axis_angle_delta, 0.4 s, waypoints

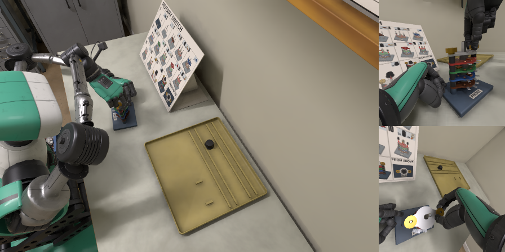R 469 44 128, 0 1 -100, 60 -80 0, 15, tips 17 29 124, 24 58 126, 6 61 125, -10 43 56, -22 41 51. L 516 126 23, 6 -74 -66, -77 38 -50, 0, tips 21 -44 80, 17 -47 124, 6 -43 74, -10 -40 67, -22 -39 60. Base. Camera 432 -577 806, 27 51 -82, 89 -45 2

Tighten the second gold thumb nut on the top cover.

right position: 0.1 0.0 0.0; rotation: -0.32 0.68 0.66 0.2; gripper: 1.0; thumb: 0.0 0.0 0.1; index: 0.1 0.1 0.0; middle: 0.0 -0.1 0.0; ring: 0.0 0.0 0.0; little: 0.0 0.0 0.1
left position: 0.1 0.1 -1.0; rotation: 0.61 0.79 0.05 0.8; thumb: 0.0 0.0 0.1; index: 0.2 1.1 -0.5; middle: 0.0 0.0 0.0; ring: 0.0 0.0 0.0; little: 0.0 0.0 0.0
base: 0.0 0.0 0.0
